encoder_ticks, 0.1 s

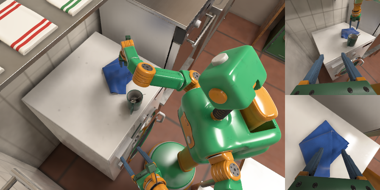R joints 113 -2 108 98 63 57 19, 284 -445 925, -8 -25 -97, -96 27 1, 62. L joints 114 70 -104 125 124 -38 154, 365 49 1055, 30 -80 -53, -94 -35 -1, 60. Torso joints 768. Camera 424 212 1837, -17 -45 -88, -97 21 8
3332,2024,3279,3168,2766,2691,2267,62,3347,2846,870,3466,3455,1617,3796,60,768

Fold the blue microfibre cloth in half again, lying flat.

3330,2023,3279,3165,2765,2693,2271,62,3346,2846,870,3466,3456,1617,3795,60,768
